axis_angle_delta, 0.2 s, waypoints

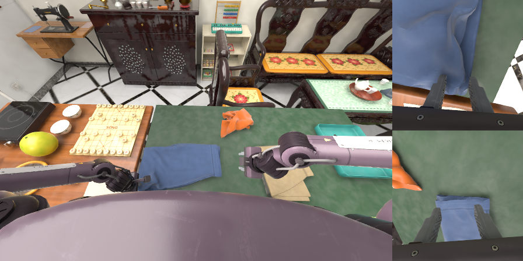R 328 -194 951, 36 10 -93, -93 3 -36, 50. L 216 300 792, -1 0 -100, -99 -17 1, 34. Base. Head 2 58. Camera 123 3 1519, 53 2 -84, 4 -100 0

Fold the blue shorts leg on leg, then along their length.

right position: 0.1 0.0 0.0
left position: 0.0 -0.1 -0.7; rotation: -0.65 -0.47 0.59 1.0
base: 0.0 0.1 0.0
head: 0.1 0.0
